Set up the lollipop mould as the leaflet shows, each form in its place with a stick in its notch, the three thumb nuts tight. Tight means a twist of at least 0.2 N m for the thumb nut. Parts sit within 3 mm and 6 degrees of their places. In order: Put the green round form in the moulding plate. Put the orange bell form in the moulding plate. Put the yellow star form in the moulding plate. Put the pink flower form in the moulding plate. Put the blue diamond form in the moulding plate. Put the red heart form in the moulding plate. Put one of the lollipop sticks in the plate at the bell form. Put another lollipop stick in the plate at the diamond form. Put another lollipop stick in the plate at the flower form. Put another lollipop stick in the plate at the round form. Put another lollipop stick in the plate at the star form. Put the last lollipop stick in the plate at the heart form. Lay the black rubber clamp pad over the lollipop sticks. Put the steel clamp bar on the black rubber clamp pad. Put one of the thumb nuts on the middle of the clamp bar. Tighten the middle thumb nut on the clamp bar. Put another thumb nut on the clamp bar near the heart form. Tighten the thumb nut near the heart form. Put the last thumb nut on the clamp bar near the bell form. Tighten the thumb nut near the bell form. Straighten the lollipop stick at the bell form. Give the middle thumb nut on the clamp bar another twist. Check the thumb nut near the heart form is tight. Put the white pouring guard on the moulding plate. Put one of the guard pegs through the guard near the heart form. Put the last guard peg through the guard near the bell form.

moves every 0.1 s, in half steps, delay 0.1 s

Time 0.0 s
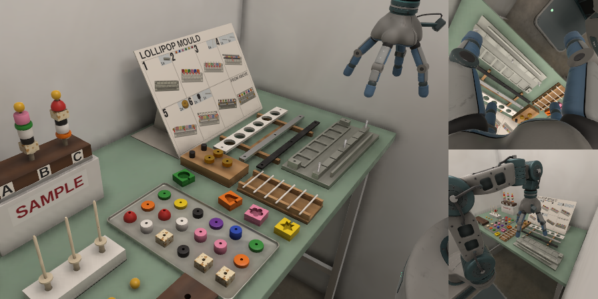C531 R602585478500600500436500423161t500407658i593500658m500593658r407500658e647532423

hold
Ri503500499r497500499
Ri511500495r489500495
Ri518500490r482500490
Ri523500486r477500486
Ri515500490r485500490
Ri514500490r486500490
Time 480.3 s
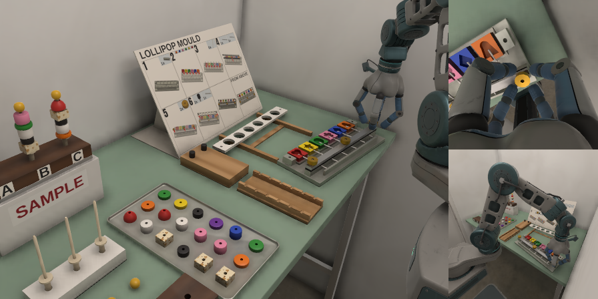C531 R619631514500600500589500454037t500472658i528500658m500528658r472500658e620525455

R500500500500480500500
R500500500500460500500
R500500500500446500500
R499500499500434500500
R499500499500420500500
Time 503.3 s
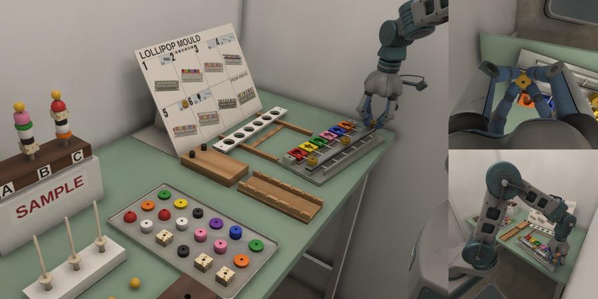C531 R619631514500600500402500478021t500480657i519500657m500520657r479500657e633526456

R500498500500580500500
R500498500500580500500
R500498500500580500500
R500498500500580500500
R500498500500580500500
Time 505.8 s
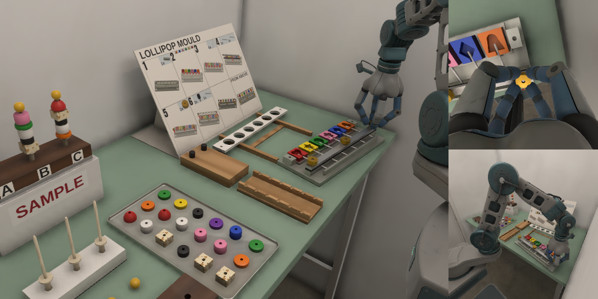C531 R619631514500600500594500466021t500480657i520500658m500520657r480500657e620525455

R501498499500518500500
hold
hold
R500498497500500500500t500506497i490500495m500492496r509500496
Rt500502499i497500499m500497499r503500499
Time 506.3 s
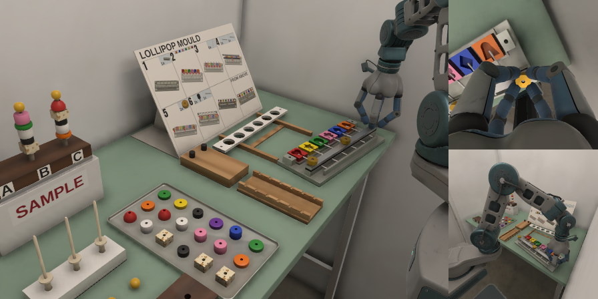C531 R619631514500600500589500454021t500480657i520500658m500520657r480500657e619526455

Rt500499500i501500500m500501500r499500500
Rt500497500i503500500m500503500r497500500
Rt500495500i505500500m500505500r495500500
Rt500493500i508500499m500508500r493500500
Rt500495500i506500499m500504500r495500500
Ri503500500
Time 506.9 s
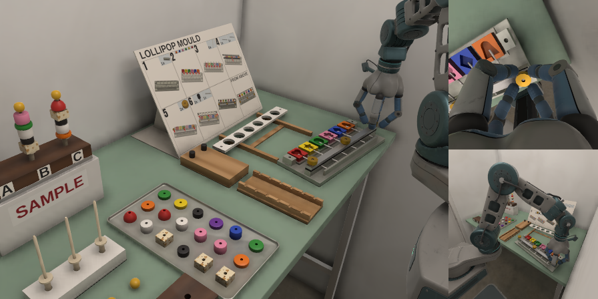C531 R619631514500600500589500454035t500473658i527500658m500527657r474500658e619525454

hold
hold
R500500500500480500500m500500501
R500500500500460500500
R501500501500446500500
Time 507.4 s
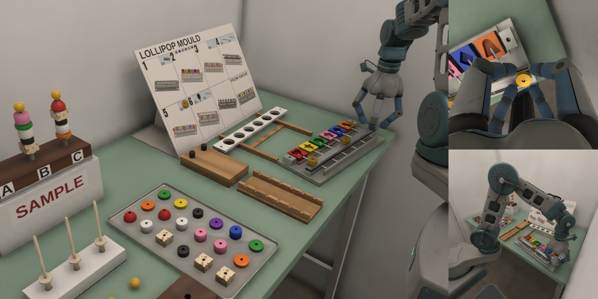C531 R619631514500600500595500467037t500472657i528500658m500528658r472500658e620525455

R500498500500434500500
R500500500500420500500
R500500500500410500500
R500500500500402500500
R500500500500394500500
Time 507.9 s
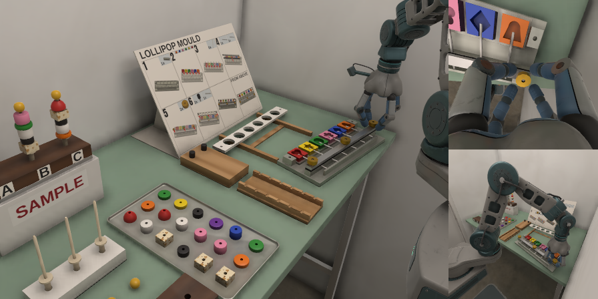C531 R619631514500600500591500542037t500472657i528500658m500528658r472500658e622525455

R500500500500390500500
R500500500500390500500
R500500500500390500500e522500504
R500500500500390500500
R501500501499390499500
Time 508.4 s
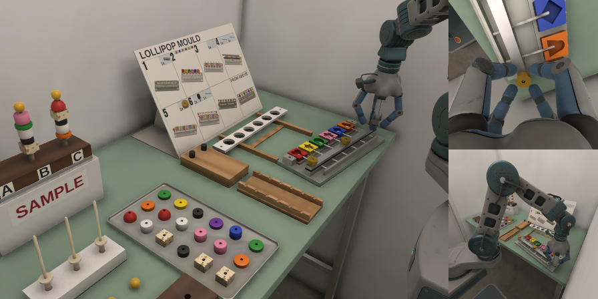C531 R619631514500600501522499598037t500472657i528500658m500528658r472500658e626525455

R499498501499390499500
R499498501500390500500
R501500499499390501500
R501500499499390501500
R499500499500390500500
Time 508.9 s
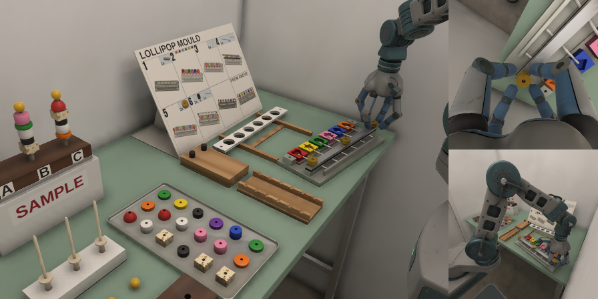C531 R619631514500600500421500561037t500472657i528500658m500528658r472500658e631525456

R500500500500392500500
R500500500500392500500
R500500500500394500500
R500500500500398500500
R499500501500412500500
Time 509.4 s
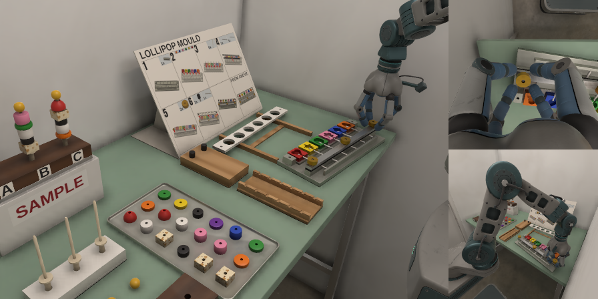C531 R619631514500600500403500476037t500472657i528500658m500528658r472500658e633526456

R499500501500428500500
R500500500500450500500
R500498500501470501500
hold
R500500500500496500500
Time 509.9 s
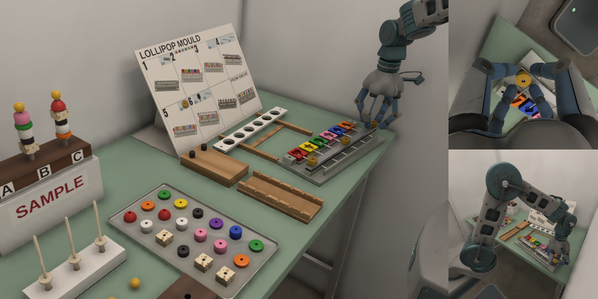C531 R619631515500600500426500432037t500472657i528500658m500528658r472500658e635526457

hold
hold
Rt500505500i494500500m500494500r505500500
hold
Rt500505500i494500500m500494500r505500500
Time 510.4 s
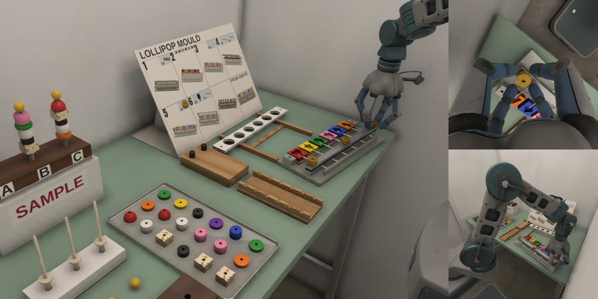C531 R619631515500600500427500432030t500475657i525500658m500524658r475500658e635526457

Rt500505500i494500500m500494500r505500500
Rt500505500i494500500m500494500r505500500
Rt500505500i499500499m500499499r505500500
Rt500502499i497500498m500496498r502500499
Rt500504498i492500496m500491496r506500497
Rt500507496i486500494m500486494r510500494
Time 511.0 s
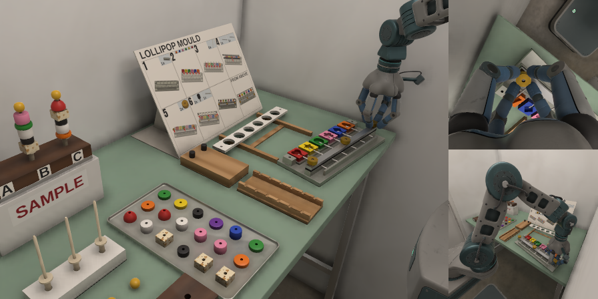C531 R619631515500600500427500432023t500479658i522500658m500521658r479500658e635526457

Rr511500495
Rt500506497i489500496m500489495r508500496
R500500500500504500500i490500496
R500498500500520500500
R500498500500538500500
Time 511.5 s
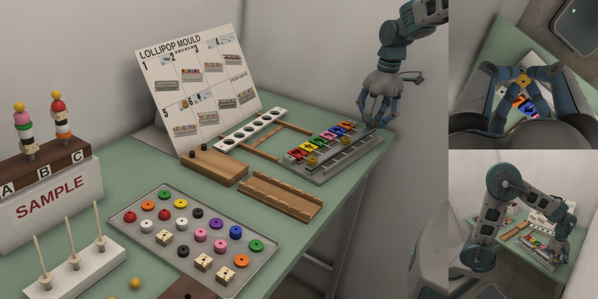C531 R619631514500600500425500434021t500480657i520500658m500520658r480500657e635526457

R500500500500554500500
R500500500501564499500
R500500500501572499500t500507497i488500495m500487495r510500496
R501500499500578500500t500508497i487500494m500486494r511500495
R501500499500580500500t500508496i486500493m500486493r512500494e499500499
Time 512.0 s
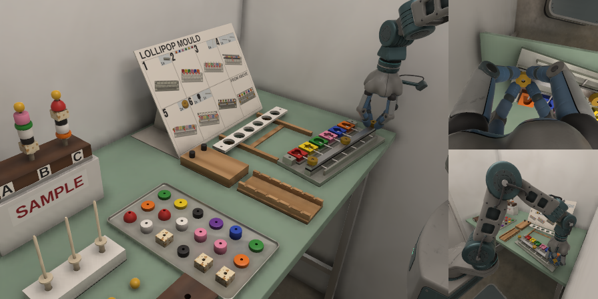C531 R619631514500600500401500484021t500480657i520500658m500520658r480500657e633526456

R500500500500580500500
R501500499500582500500i487500494
R500500500500582500500
R500498500500580500500
R501498499500580500500
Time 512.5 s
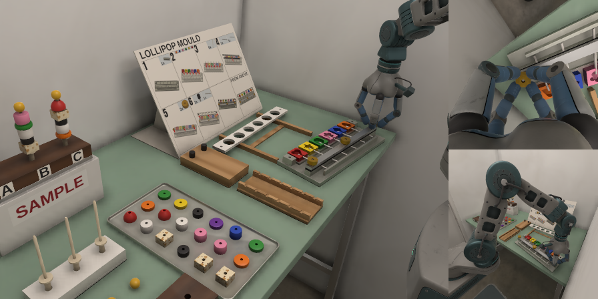C531 R619631514500600500413500550021t500480657i520500658m500519658r480500657e631525456

R501500499500580500500
R501498499500580500500
R500498500500580500500
R500498500500580500500
R500498500500580500500
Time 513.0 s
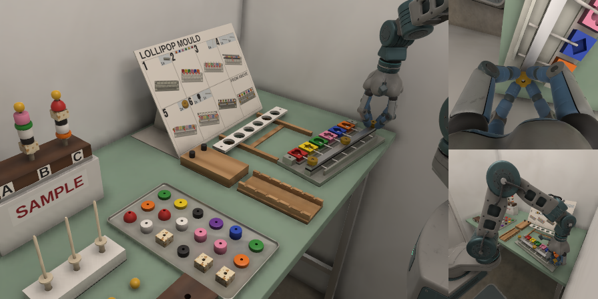C531 R619631514500600500470500596021t500480657i520500658m500520658r480500657e628525456

R501498499500580500500
R501498499500580500500
R500498500500580500500
R500498500500582500500
R501498499500582500500
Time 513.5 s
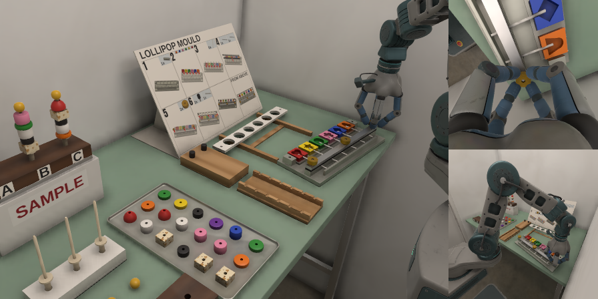C531 R619631514500600500550500587021t500480657i520500658m500519658r480500657e625525455

R501498499500580500500
R500498500500580500500
R500498500500580500500
R501498499500580500500
R501498499500580500500
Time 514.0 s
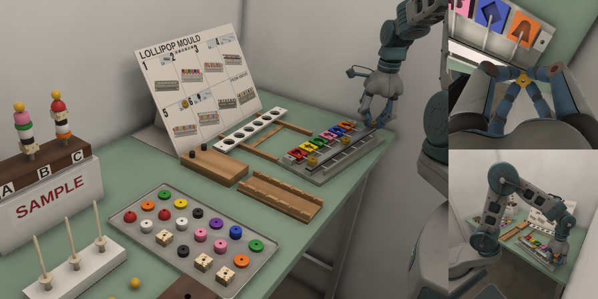C531 R619631514500600500596500529021t500480657i520500658m500519658r480500657e622525455

R501498499500578500500
R501498499500570500500
R501498499500562500500e499500499
R501498499500548500500
R501498499500534500500
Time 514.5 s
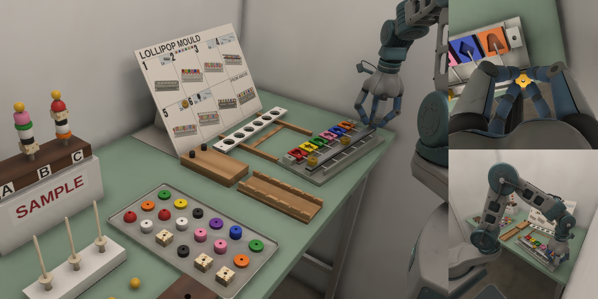C531 R619631514500600500594500465021t500480657i520500658m500519658r480500657e620525454

R501498499499520499500
hold
R501498499500500500500
hold
Rt500506497i490500495m501490495r508500496
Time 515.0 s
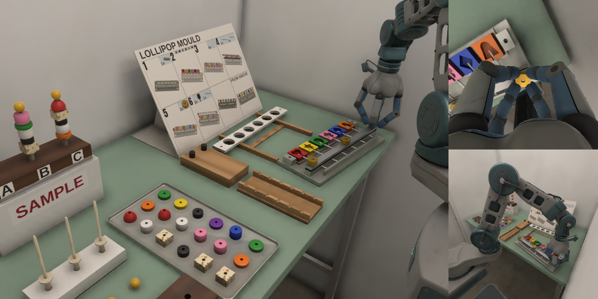C531 R619631514500600500589500454021t500480657i520500658m500519658r480500657e620526455

Rt500502499i496500499m500497499r503500499
Rt500499500i501500500m500501500r499500500
Rt500497500i503500500m500503500r497500500
Rt500495500i505500500m500505500r495500500
Rt500493500i508500499m500508500r493500500
Rt500495500i506500500m500506500r495500500
Rt500498500i503500499
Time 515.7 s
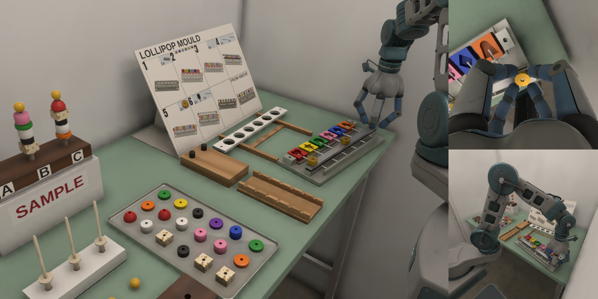C531 R619631514500600500589500454034t500473657i527500658m500526658r474500657e620526454

hold
hold
R500500500500482500500
R500500500500460500500
R500500500500444500500
